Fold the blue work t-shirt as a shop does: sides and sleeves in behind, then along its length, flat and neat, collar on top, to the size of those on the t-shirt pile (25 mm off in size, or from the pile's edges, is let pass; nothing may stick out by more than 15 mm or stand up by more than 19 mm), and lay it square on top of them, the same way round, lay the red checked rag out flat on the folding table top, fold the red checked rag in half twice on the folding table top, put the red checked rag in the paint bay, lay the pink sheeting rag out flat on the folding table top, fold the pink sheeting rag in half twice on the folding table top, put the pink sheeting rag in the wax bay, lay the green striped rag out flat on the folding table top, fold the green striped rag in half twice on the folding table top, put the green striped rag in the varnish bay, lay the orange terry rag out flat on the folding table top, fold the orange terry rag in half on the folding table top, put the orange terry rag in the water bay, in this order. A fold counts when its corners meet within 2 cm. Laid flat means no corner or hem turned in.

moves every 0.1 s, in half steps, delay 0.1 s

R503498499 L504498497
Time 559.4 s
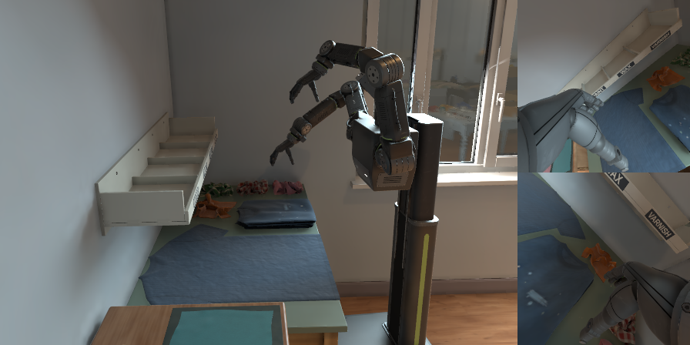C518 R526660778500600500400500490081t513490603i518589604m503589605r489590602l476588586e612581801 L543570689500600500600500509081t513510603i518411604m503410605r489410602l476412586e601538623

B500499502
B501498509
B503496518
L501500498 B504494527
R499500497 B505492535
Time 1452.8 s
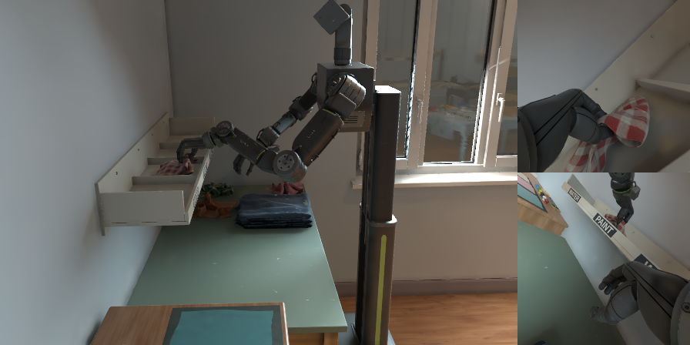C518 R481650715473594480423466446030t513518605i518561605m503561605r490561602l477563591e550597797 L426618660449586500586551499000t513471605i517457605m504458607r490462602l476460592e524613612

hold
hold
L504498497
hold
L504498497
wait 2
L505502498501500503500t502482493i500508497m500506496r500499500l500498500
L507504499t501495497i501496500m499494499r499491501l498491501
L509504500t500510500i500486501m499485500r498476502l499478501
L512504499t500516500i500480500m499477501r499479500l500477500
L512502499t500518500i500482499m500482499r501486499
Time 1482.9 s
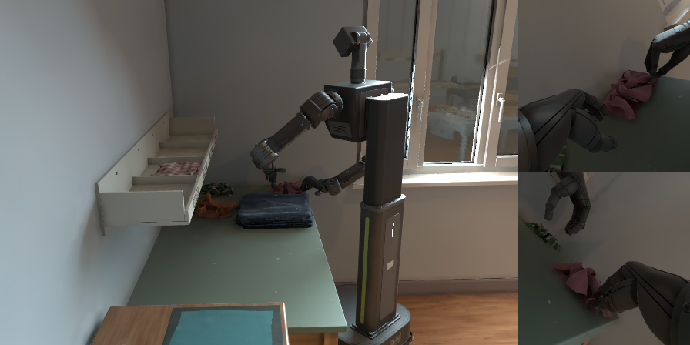C518 R554708818452571552451430552000t512532606i518541605m503540606r489538602l477540592e649656804 L515695804503598520485520403036t512485605i518436605m503436605r489436602l477435592e504628705

hold
hold
hold
hold
hold
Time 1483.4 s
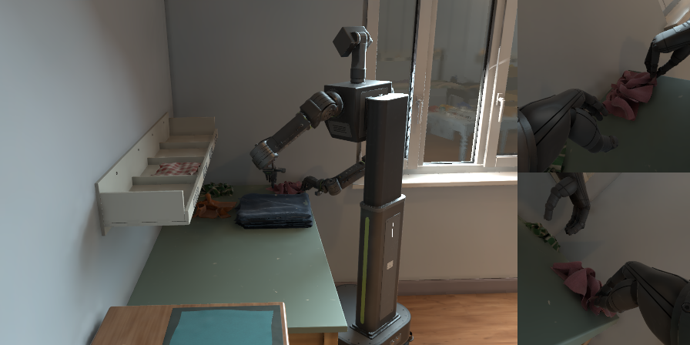C518 R554708818452571552451430552000t512534605i516541605m503540606r489538602l477540592e649656804 L515695804503598520485520403036t512485605i518436605m503436605r489436602l477435592e504628705

hold
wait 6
R500494500 L499496497
R500486500 L498492495503500499500
R500476500 L494486489
R500468500 L490482484505500498500
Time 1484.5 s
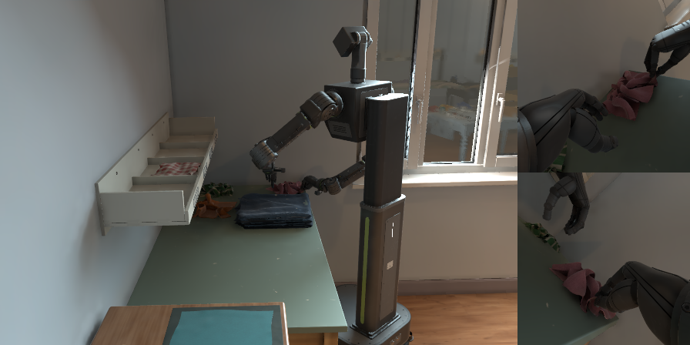C518 R554706818452571551451430552000t512534605i516541605m503540606r489538602l477540592e650656804 L514693803503598521485522404036t512485605i518436605m503436605r489436602l477435592e503627704

R499458497 L487480481507500499500
R498452499 L484478482507500499500
R498448499503500499500 L485480484507500499500
R496446500 L485484489507500499500
R495446502502498501500 L486486493507500499500
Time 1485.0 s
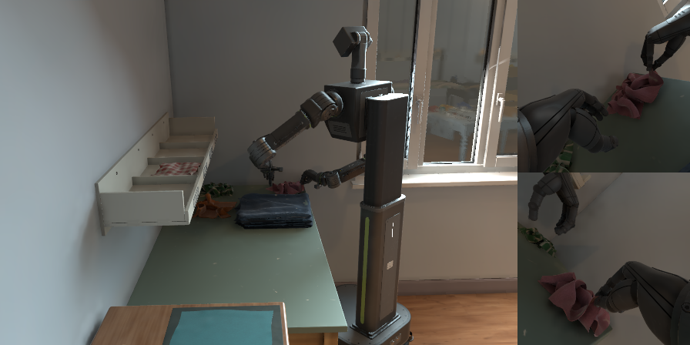C518 R553696818453571552451430551000t512534605i516541605m503540606r489538602l477540592e653655805 L511690800504596526485527405036t512485605i518436605m503436605r489436602l477435592e501622700

R492446503 L486488496507502499500
R491446505500496500500e507494519 L486488496505502498500
R491446505e504494520 L486488496505502498500
R491446505500496500500 L488488497505502498500
R489446504 L488490497507502499500
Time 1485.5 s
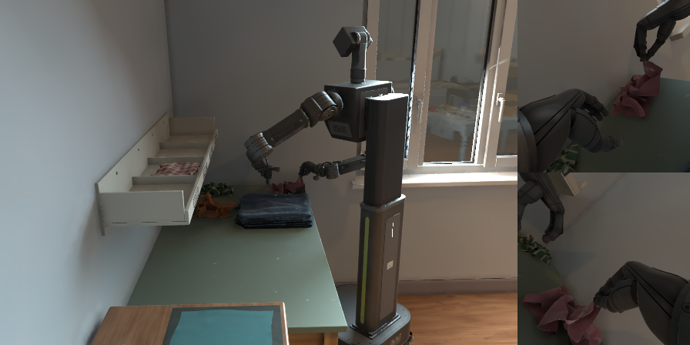C518 R551685819452571551449430550000t512534605i516541605m503540606r489538602l477540592e655654808 L508687800506595531484531406036t512485605i518436605m503436605r489436602l477435592e498617700

R487446505502496501500 L486492496505504498500e489480504
R486446507502496501500 L488492497505504498500e500496496
R486448507499494502500 L492492498505504498500
R486448507499494502500 L494492499506506501500
R486450507499494502500 L495494497504506500500
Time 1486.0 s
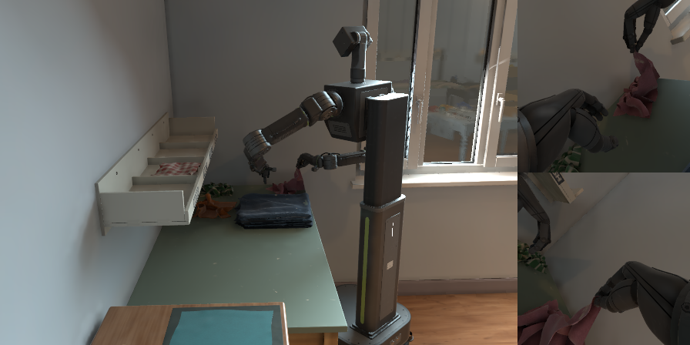C518 R548675820450571549448430549000t512534605i516541605m503540606r489538602l477540592e654653811 L505686800507594534482534408036t512485605i518436605m503436605r489436602l477435592e497616699

R485450508502494501500 L495494497504506500500
R483454508502494501500 L496496498504504500500
R485460508502494501500 L496498500504504500500
R488470507500494500500
R493478506
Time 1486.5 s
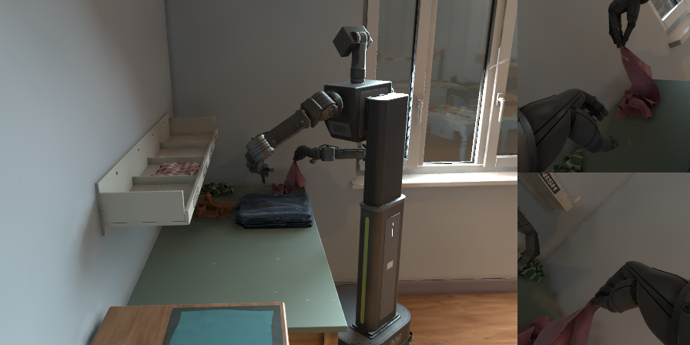C518 R544666822448571547446430546000t512534605i516541605m503540606r489538602l477540592e652652814 L504686800509593536479537410036t512485605i518436605m503436605r489436602l477435592e500620697

R496486505 L503498499500502500500
R499494502
hold
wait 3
R502492501 L501496498
R501484503501500503500e495498511 L501496498500498500500
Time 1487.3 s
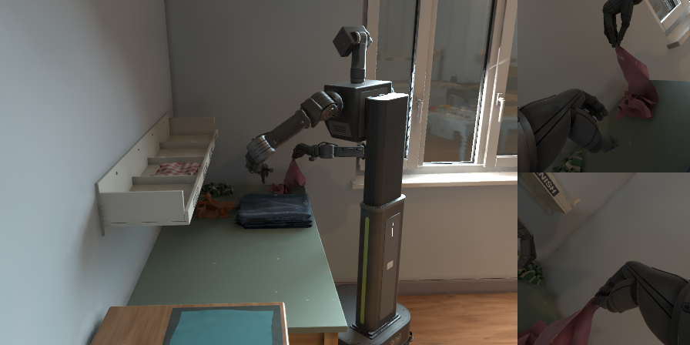C518 R543665822447571547446430546000t512534605i516541605m503540606r489538602l477540592e652652814 L504686799509593536478537410036t512485605i518436605m503436605r489436602l477435592e500620697

R498470504503500504500 L499492497
R497458505504500506500 L500488496499496502500
R496446509506500507500 L501484494501494503500
R495438511506500507500 L500482491501492503500
R493434510507500508500 L499480488
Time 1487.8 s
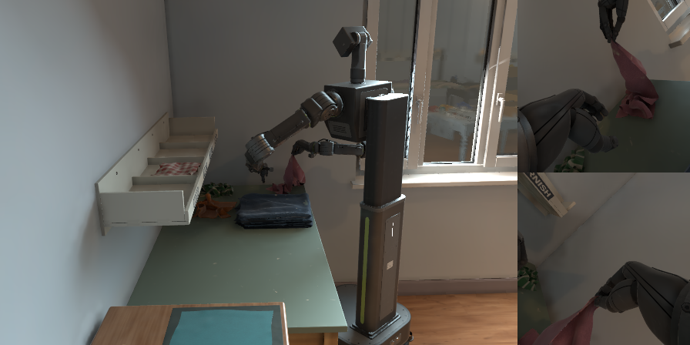C518 R542657824445568549448427544000t512534605i516541605m503540606r489538602l477540592e650652817 L504684798507593536481537409036t512485605i518436605m503436605r489436602l477435592e499617696

R490430511507500510500 L497480488500494500500
R490430511507500510500e478492518 L497478488500494500500
R490430513507500510500 L496478485500494500500
R490430513507500508500 L497476483500494500500
R490432511507500508500 L498474481
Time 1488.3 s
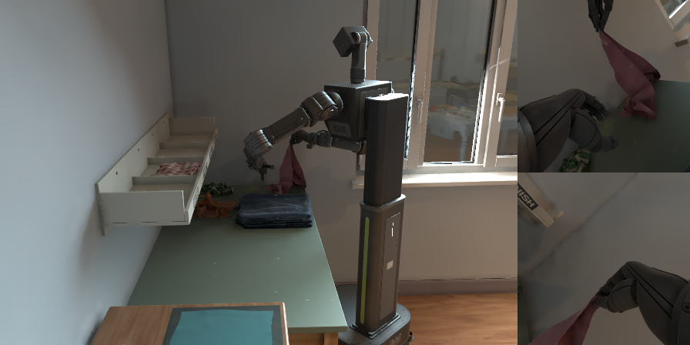C518 R539642827441562551453422541000t512534605i516541605m503540606r489538602l477540592e646650820 L502679796506593537485537408036t512485605i518436605m503436605r489436602l477435592e497612693

R492432512507500508500 L495472482500496500500
R492432512507500510500 L495472482500496500500
R492432512507500510500e473490520 L496474480503496499500
R490432513507500510500e469488523 L495474478
R490432513507500508500 L495474473504498500500
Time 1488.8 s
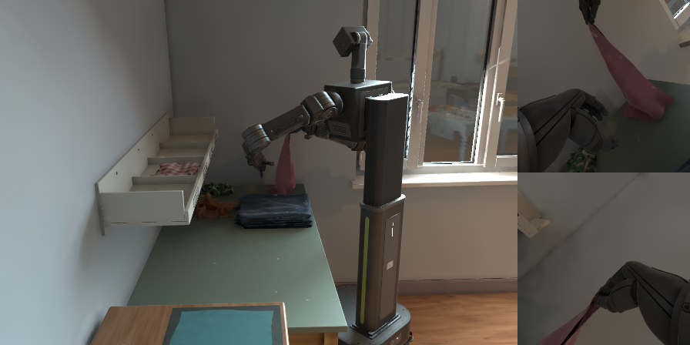C518 R537630829438557554457418537000t512533605i516541605m503540606r489538602l477540592e641649823 L501675792505593537487538408036t512485605i518436605m503436605r489436602l477435592e497607689

R488428512507500508500 L492472470507498499500
R489428510507500508500 L494472466507498499500
R489430510507500508500 L495472464510498498500
R490430511507500508500 L495472464512496499500
R490428511507500508500 L495472464512496499500
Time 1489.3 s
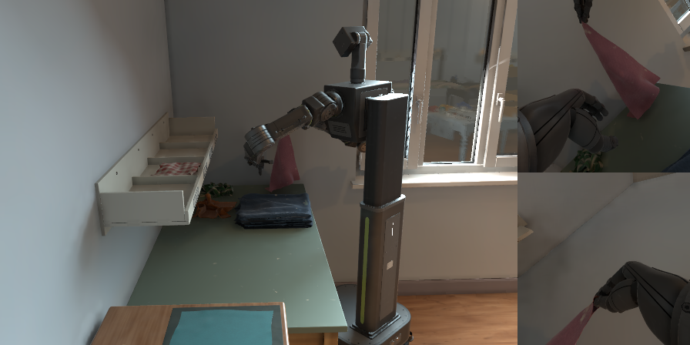C518 R534615831435551557461414533000t512533605i516541605m503540606r489538602l477540592e633646827 L499669786505591542489542410036t512485605i518436605m503436605r489436602l477435592e501607679

R493428510507500510500e461494497 L493472464512496499500
R493428510507500510500e462494496 L493472464512496499500
R493430510508500511500e462490500 L494472462513496500500
R493432510508500511500e464484512 L494472462513494500500e545518455
R496440509509500509500e469482514 L496476465513494500500e549524457
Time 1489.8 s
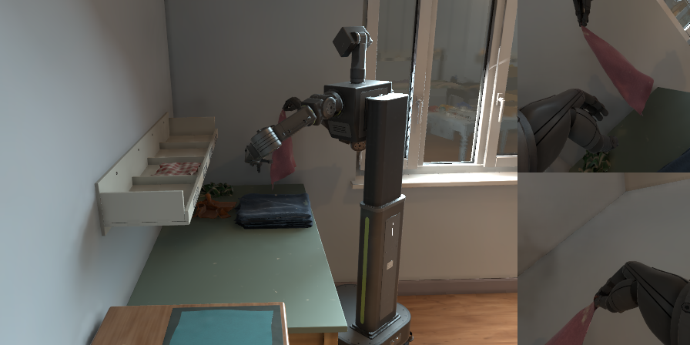C518 R531600834432544559467410529000t512533605i516540605m503540606r489538602l477540592e626644827 L497663778504587550492550414036t512485605i518436605m503436605r489436602l477435592e508607670

R498446510507500508500e474482514 L495480469513494500500e548526463
R498458508506500507500e479484512 L495484473512494499500e540522472
R499468506504500506500 L496488480e531518481
L499492488504498500500e518512489
R502490501
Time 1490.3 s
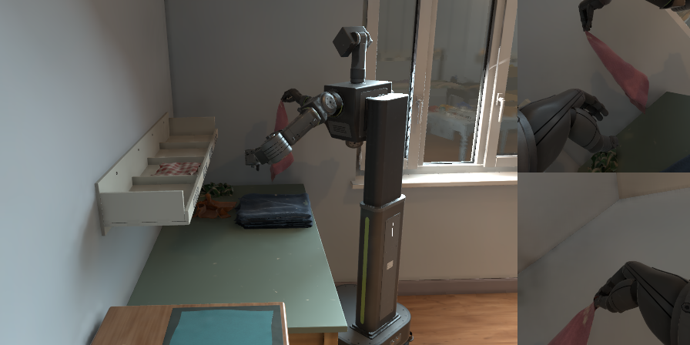C518 R530591835430538561471408525000t512533605i516540605m503540606r489538602l477540592e622641830 L496659773503582557495557418036t512485605i518436605m503436605r489436602l477435592e516611664

hold
hold
hold
hold
R504498500
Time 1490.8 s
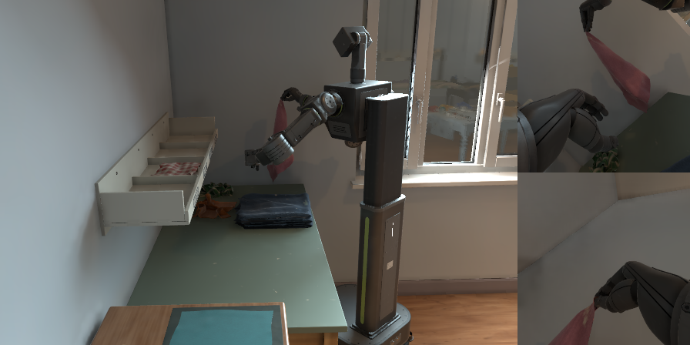C518 R530590835430538561471407525000t512533605i516540605m503540606r489538602l477540592e622641830 L496659773503582557495557418036t512485605i518436605m503436605r489436602l477435592e516611664

L506498501
R506498501
hold
hold
hold
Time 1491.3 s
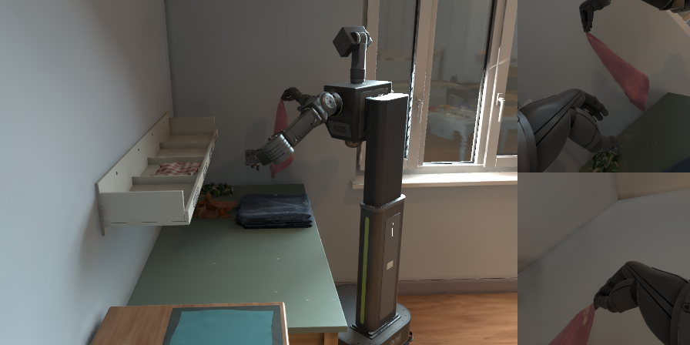C518 R530590836430538561471407525000t512533605i516540605m503540606r489538602l477540592e622641830 L496659773503582557495557418036t512485605i518436605m503436605r489436602l477435592e516611664

hold
hold
hold
L502498501
hold
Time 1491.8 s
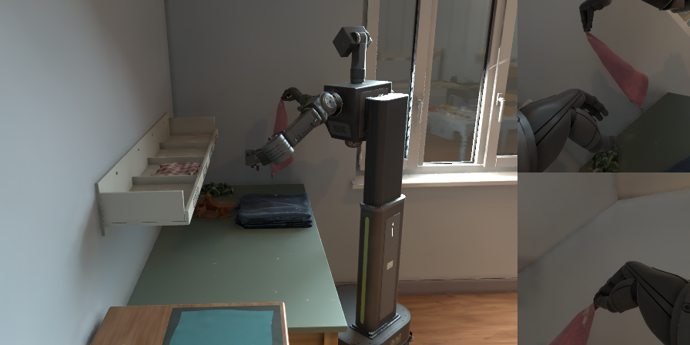C518 R530590836430538561471407525000t512533605i516540605m503540606r489538602l477540592e622641830 L496659773503582557495557418036t512485605i518436605m503436605r489436602l477435592e516611664

hold
hold
R503496499
R504492502
R504486502
R504482502
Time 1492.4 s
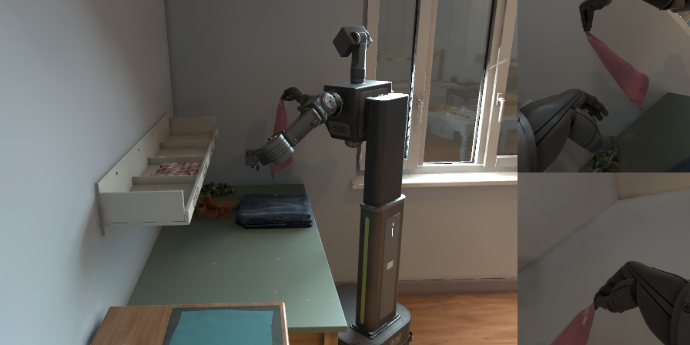C518 R530589836430538561471407525000t512533605i516540605m503540606r489538602l477540592e621641830 L496659773503582557495557418036t512485605i518436605m503436605r489436602l477435592e516611664

R504478500
R503474499
R503474499
R503476499
R503482499
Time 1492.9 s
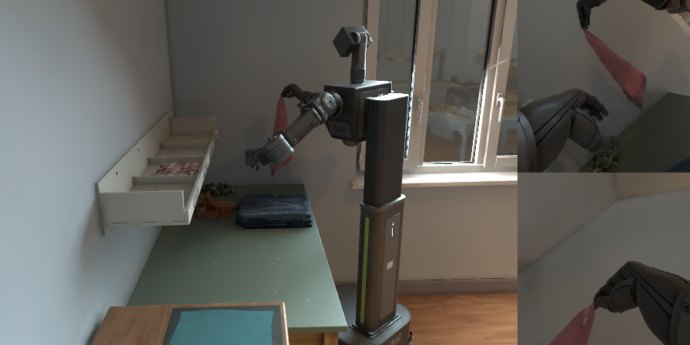C518 R530585836430538561471407525000t512533605i516540605m503540606r489538602l477540592e618639831 L496659773503582557495557418036t512485605i518436605m503436605r489436602l477435592e516611664

R504486500
R504490500
hold
hold
hold
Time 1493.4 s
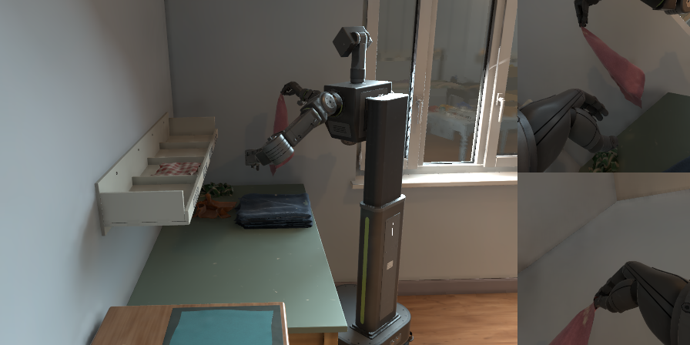C518 R530583836430538561471407525000t512533605i516540605m503540606r489538602l477540592e617638831 L496659773503582557495557418036t512485605i518436605m503436605r489436602l477435592e516611664

hold
hold
hold
B498505506
B495512515
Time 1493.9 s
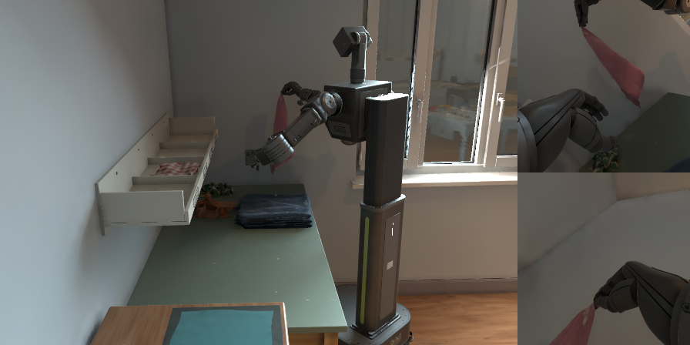C518 R530583836430538561471407525000t512533605i516540605m503540606r489538602l477540592e616638831 L496659773503582557496557418036t512485605i518436605m503436605r489436602l477435592e516611663

B490520525
B486528534
B483535544
B480541552
B476547559
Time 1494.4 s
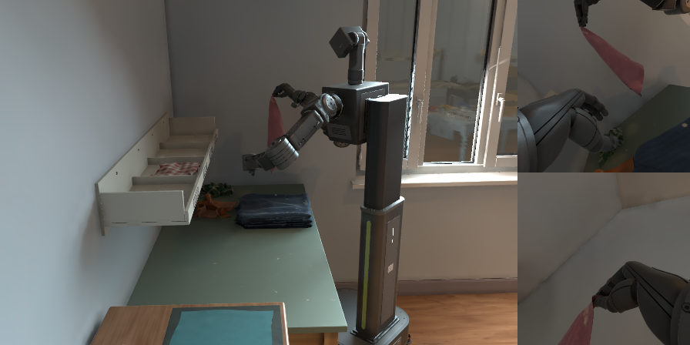C518 R514583811423538552469407521000t512533605i516540605m503540606r489538602l477540592e597638814 L487659744496582557505557418036t512485605i518436605m503436605r489436602l477435592e522611634

B473552566
B471556571
L504498495 B470558575
R504498497 B469560577
B468561578
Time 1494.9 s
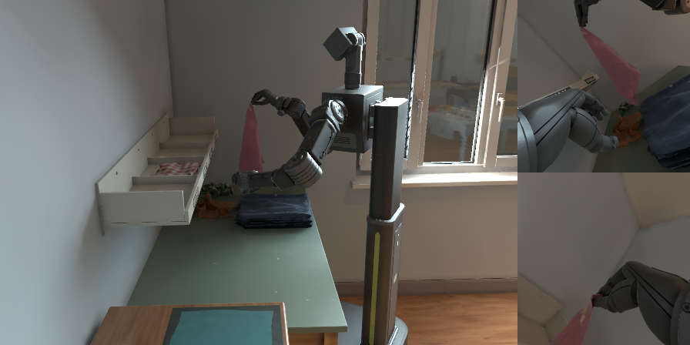C518 R488583751413538531464407512000t512533605i516540605m503540606r489538602l477540592e568638775 L480659680482582554526557422036t512485605i518436605m503436605r489436602l477435592e543611581

B467561577
B468560576
B470557573
B472554569
B475550563
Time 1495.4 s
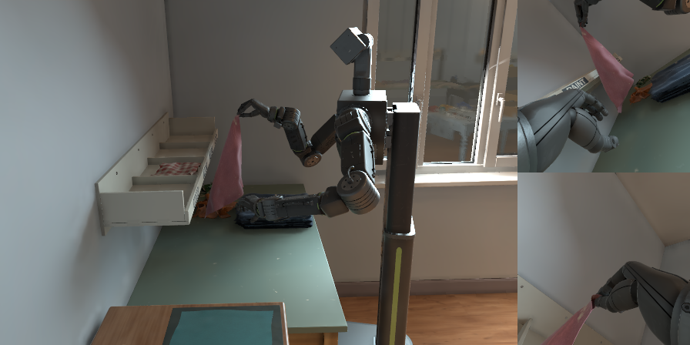C518 R480583675407538503462407501000t512533605i516540605m503540606r489538602l477540592e550638728 L493659605466582546548557434036t512485605i518436605m503436605r489436602l477435592e578611534

B478544556
B481538549
B484532540
B488525531
B492517521
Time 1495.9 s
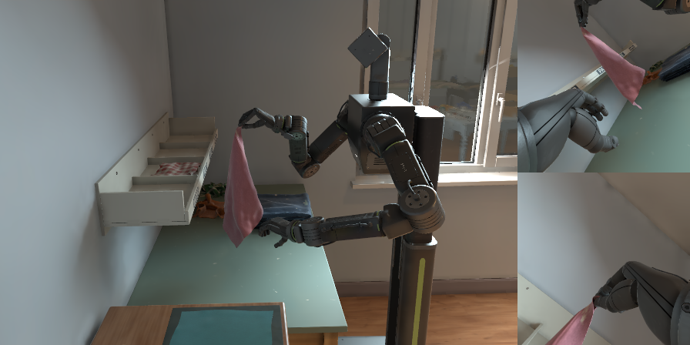C518 R485583636408538488463407495000t512534605i516540605m503540606r489538602l477540592e546638697 L509659569459582540558557442036t512485605i518436605m503436605r489436602l477435592e605611510

B496509511
hold
hold
hold
hold
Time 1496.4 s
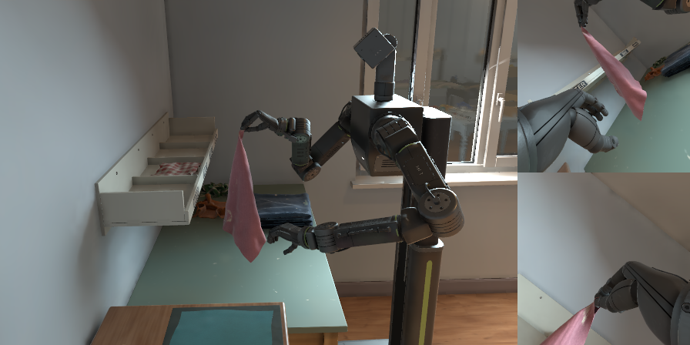C518 R486583630409538486463407494000t512534605i516540605m503540606r489538602l477540592e546638693 L512659563458582539560557444036t512485605i518436605m503436605r489436602l477435592e609611508

hold
hold
hold
hold
hold
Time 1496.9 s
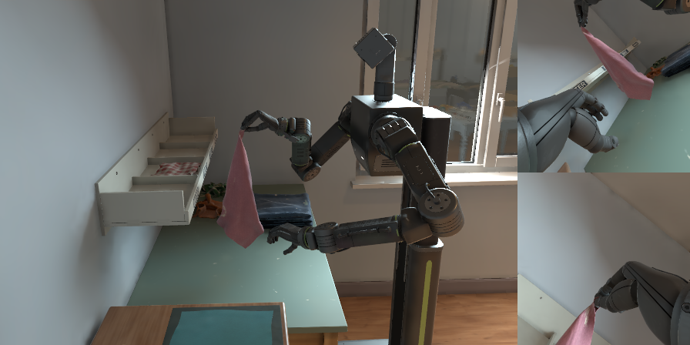C518 R486583629409538486463407494000t512534605i516540605m503540606r489538602l477540592e546638693 L512659563458582539560557444036t512485605i518436605m503436605r489436602l477435592e609611508

hold
hold
hold
hold
hold
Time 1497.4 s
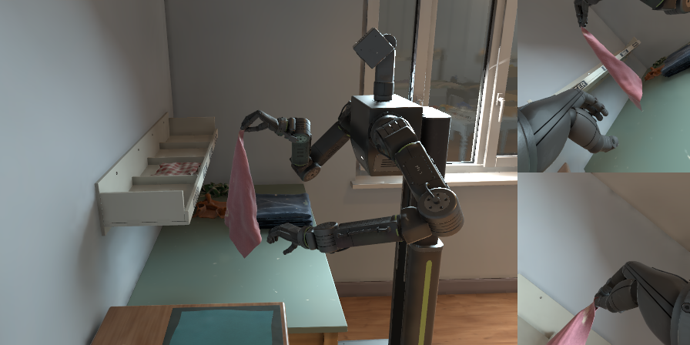C518 R486583629408538486463407494000t512534605i516540605m503540606r489538602l477540592e546638693 L512659563458582539560557444036t512485605i518436605m503436605r489436602l477435592e609611508

hold
hold
hold
hold
hold
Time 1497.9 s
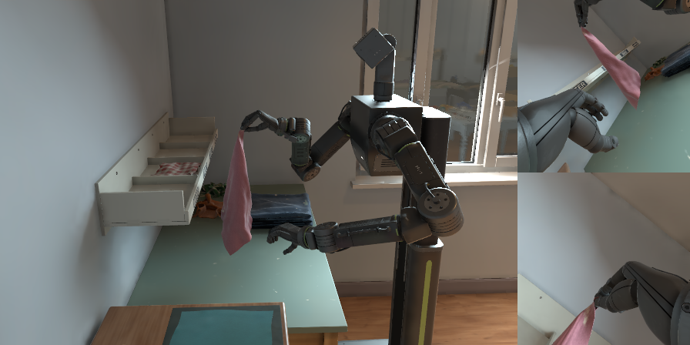C518 R486583629409538486463407494000t512534605i516540605m503540606r489538602l477540592e546638693 L512659563458582539560557444036t512485605i518436605m503436605r489436602l477435592e609611508

hold
hold
hold
hold
hold
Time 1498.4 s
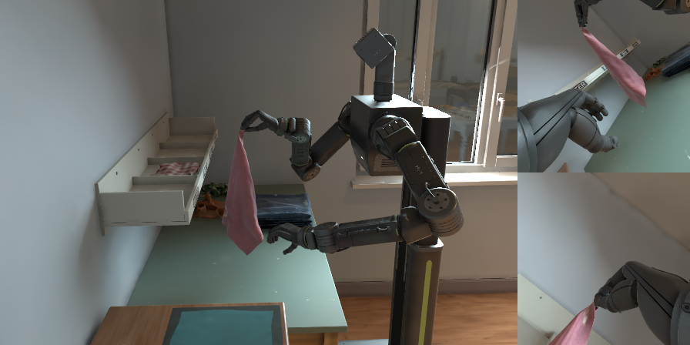C518 R486583629409538486463407494000t512534605i516540605m503540606r489538602l477540592e546638693 L512659563458582539560557444036t512485605i518436605m503436605r489436602l477435592e609611508

hold
hold
hold
hold
hold
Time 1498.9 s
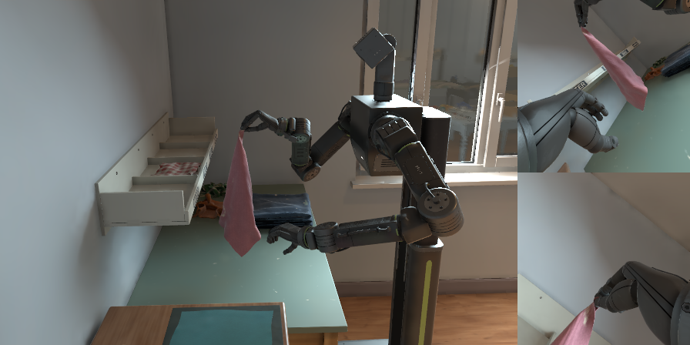C518 R486583629409538486463407494000t512534605i516540605m503540606r489538602l477540592e546638693 L512659563458582539560557444036t512485605i518436605m503436605r489436602l477435592e609611508

hold
hold
hold
hold
hold
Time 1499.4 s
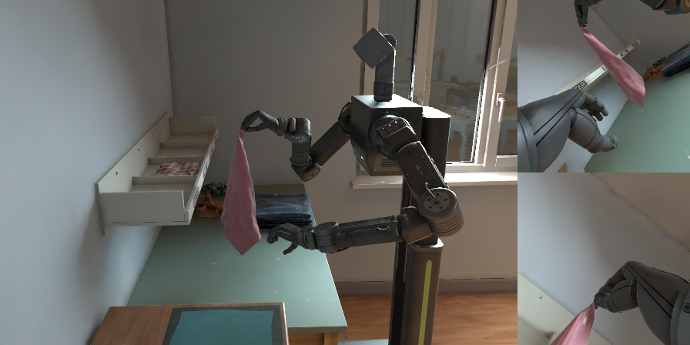C518 R486583629409538486463407494000t512534605i516540605m503540606r489538602l477540592e546638693 L512659563458582539560557444036t512485605i518436605m503436605r489436602l477435592e609611508

hold
hold
hold
hold
hold
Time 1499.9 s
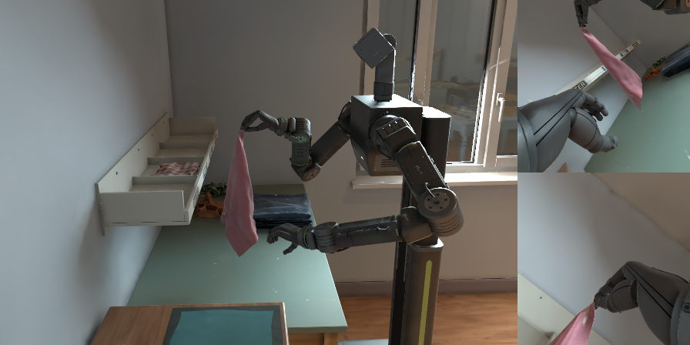C518 R486583629409538486463407494000t512534605i516540605m503540606r489538602l477540592e546638693 L512659563458582539560557444036t512485605i518436605m503436605r489436602l477435592e609611508

hold
hold
hold
hold
hold
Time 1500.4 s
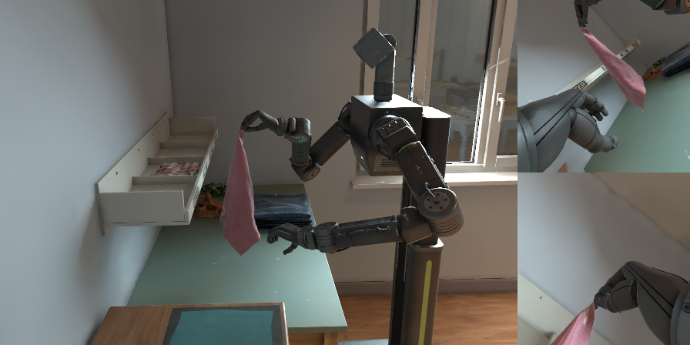C518 R486583629409538486463407494000t512534605i516540605m503540606r489538602l477540592e546638693 L512659563458582539560557444036t512485605i518436605m503436605r489436602l477435592e609611508

hold
hold
hold
hold
hold
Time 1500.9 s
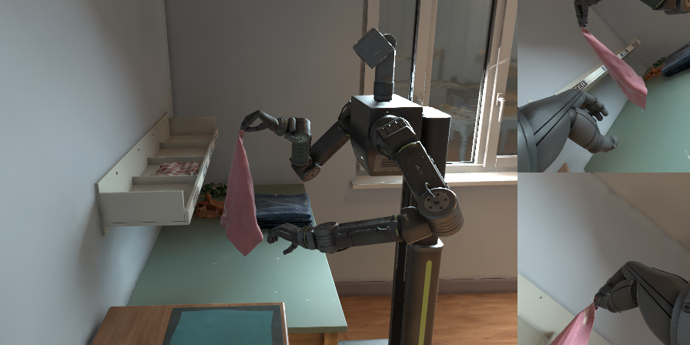C518 R486583629409538486463407494000t512534605i516540605m503540606r489538602l477540592e546638693 L512659563458582539560557444036t512485605i518436605m503436605r489436602l477435592e609611508

hold
hold
hold
hold
hold
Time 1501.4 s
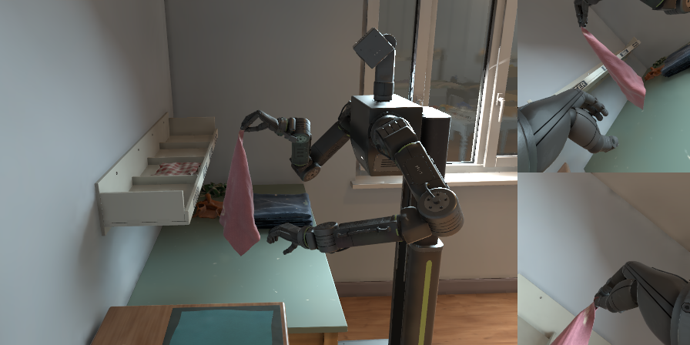C518 R486583629409538486463407494000t512534605i516540605m503540606r489538602l477540592e546638693 L512659563458582539560557444036t512485605i518436605m503436605r489436602l477435592e609611508

hold
hold
hold
hold
hold
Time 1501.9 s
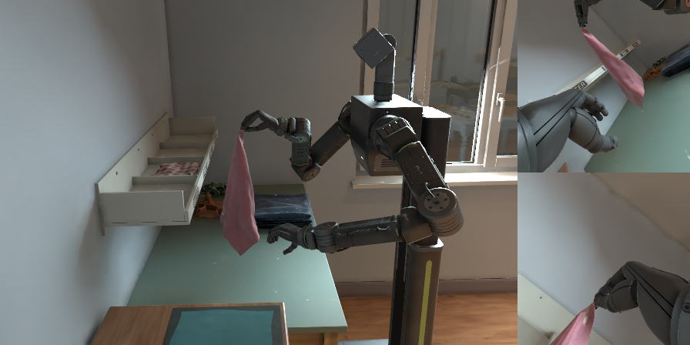C518 R486583629409538486463407494000t512534605i516540605m503540606r489538602l477540592e546638693 L512659563458582539560557444036t512485605i518436605m503436605r489436602l477435592e609611508

hold
hold
hold
hold
hold
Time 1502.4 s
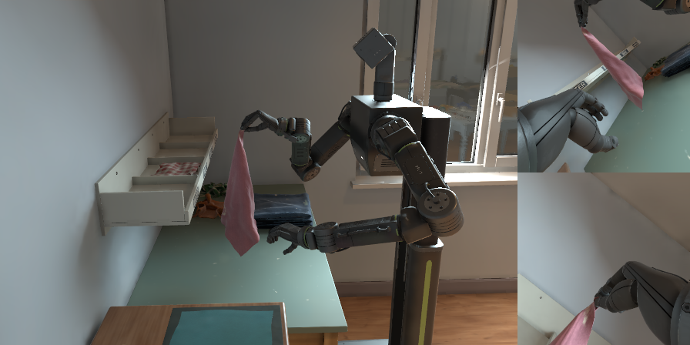C518 R486583629409538486463407494000t512534605i516540605m503540606r489538602l477540592e546638693 L512659563458582539560557444036t512485605i518436605m503436605r489436602l477435592e609611508

hold
hold
hold
hold
hold
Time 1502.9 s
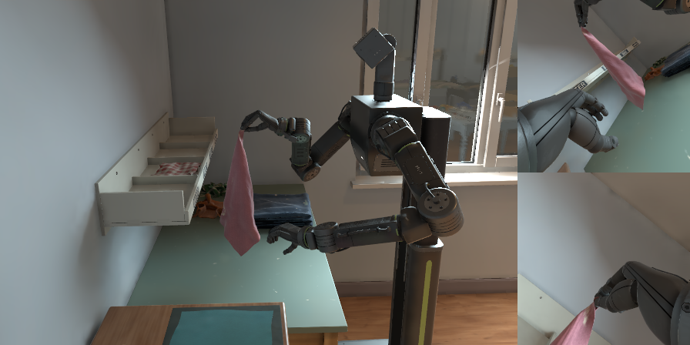C518 R486583629409538486463407494000t512534605i516540605m503540606r489538602l477540592e546638693 L512659563458582539560557444036t512485605i518436605m503436605r489436602l477435592e609611508

hold
hold
hold
hold
hold
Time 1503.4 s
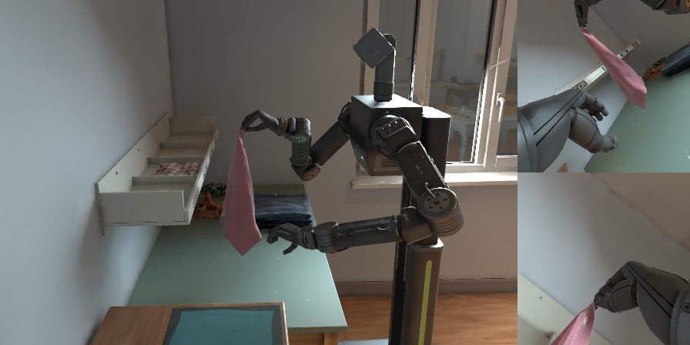C518 R486583629409538486463407494000t512534605i516540605m503540606r489538602l477540592e546638693 L512659563458582539560557444036t512485605i518436605m503436605r489436602l477435592e609611508

hold
hold
hold
hold
hold
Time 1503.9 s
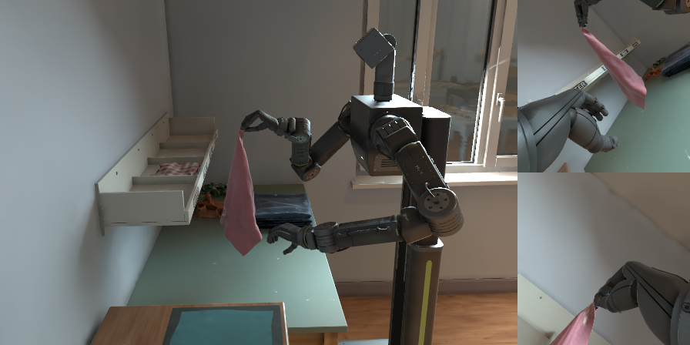C518 R486583629409538486463407494000t512534605i516540605m503540606r489538602l477540592e546638693 L512659563458582539560557444036t512485605i518436605m503436605r489436602l477435592e609611508

hold
hold
hold
hold
hold
